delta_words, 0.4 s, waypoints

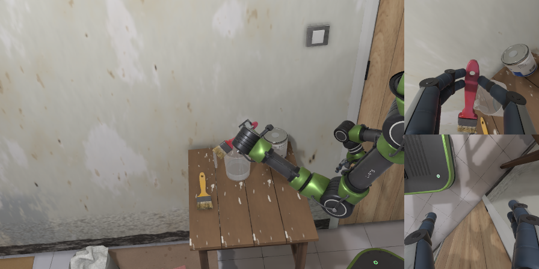R 553 1428 1341, 0 100 0, -73 0 68, 126, tips 0 -75 146, 12 74 147, -12 74 147. L 92 1051 1263, -5 28 96, 59 78 -20, 19, tips 0 19 144, 12 -17 146, -12 -18 146. Camera 2058, -6 64 76, 100 9 0

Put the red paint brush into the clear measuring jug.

R right 0 tipaway 0 L left 31 up 39 away 44 tipaway 6 ccw 18 tipright 23 close 15t500477490i500518493m500522490
